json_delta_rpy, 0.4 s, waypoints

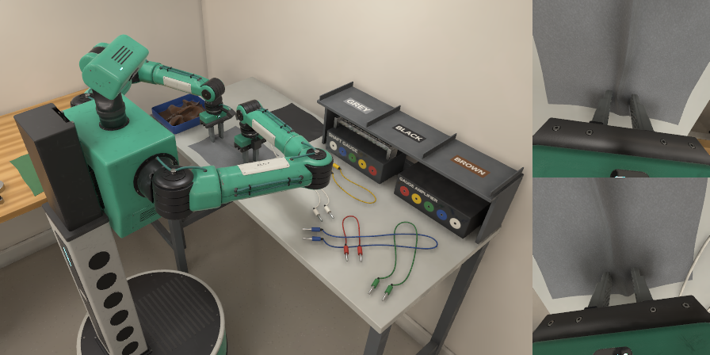R 509 -22 853, -1 0 -100, 100 -5 -1, 32. L 505 183 853, 0 -1 -100, -100 3 0, 29. Base. Camera -333 -1076 1891, 51 58 -64, 75 -66 0

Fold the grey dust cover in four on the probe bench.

{"right": {"position": {"x": -0.9, "y": 0.0, "z": -3.9}, "rotation": {"roll": 0.1, "pitch": 0.4, "yaw": 0.0}, "grip": 0.18}, "left": {"position": {"x": 0.4, "y": 0.1, "z": -1.9}, "rotation": {"roll": 0.2, "pitch": 0.4, "yaw": 0.0}, "grip": 0.18}}
